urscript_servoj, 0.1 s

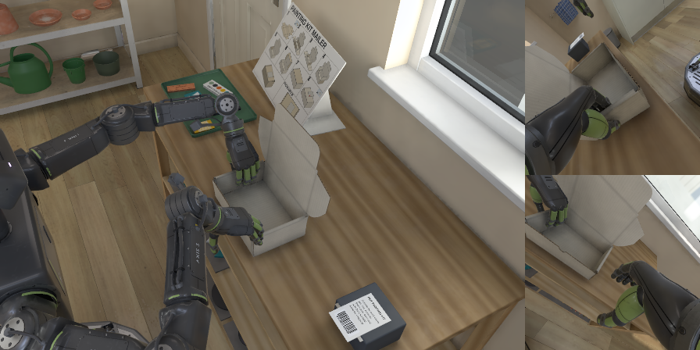R joints 117 46 -92 113 81 -82 65, 477 -151 954, 0 0 -100, 100 6 0, 78, tips 15 1 124, 21 93 126, 4 93 126, -12 94 122, -27 93 108. L joints 94 18 -88 35 125 -84 -73, 617 125 839, -1 0 -100, 0 100 0, 3, tips 15 -38 124, 21 -56 126, 4 -56 125, -12 -57 120, -28 -55 109. Torso joints 234. Base. Camera 215 -768 1843, 34 62 -71, 89 -46 2
servoj([2.0452, 0.8044, -1.6055, 1.9725, 1.4162, -1.4373, 1.1310]) # right
rq_move(49) # right
set_thumb([0.015, 0.001, 0.124]) # right
set_index([0.021, 0.093, 0.126]) # right
set_middle([0.004, 0.093, 0.126]) # right
set_ring([-0.012, 0.094, 0.122]) # right
set_little([-0.027, 0.093, 0.108]) # right
servoj([1.6348, 0.3135, -1.5358, 0.6187, 2.1780, -1.4603, -1.2774]) # left
rq_move(247) # left
set_thumb([0.015, -0.038, 0.124]) # left
set_index([0.021, -0.056, 0.126]) # left
set_middle([0.004, -0.056, 0.125]) # left
set_ring([-0.012, -0.057, 0.120]) # left
set_little([-0.028, -0.055, 0.109]) # left
set_torso([0.234])
set_base([0.000, 0.000, 0.0000])

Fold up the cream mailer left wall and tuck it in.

servoj([2.0455, 0.8035, -1.6055, 1.9728, 1.4162, -1.4378, 1.1324]) # right
set_ring([-0.012, 0.093, 0.122]) # right
set_little([-0.027, 0.095, 0.108]) # right
servoj([1.6347, 0.2566, -1.5304, 0.5009, 2.1740, -1.4946, -1.3276]) # left
rq_move(255) # left
set_thumb([0.020, -0.075, 0.104]) # left
set_index([0.019, -0.033, 0.115]) # left
set_middle([0.005, -0.046, 0.120]) # left
set_ring([-0.012, -0.056, 0.120]) # left
set_little([-0.028, -0.054, 0.109]) # left
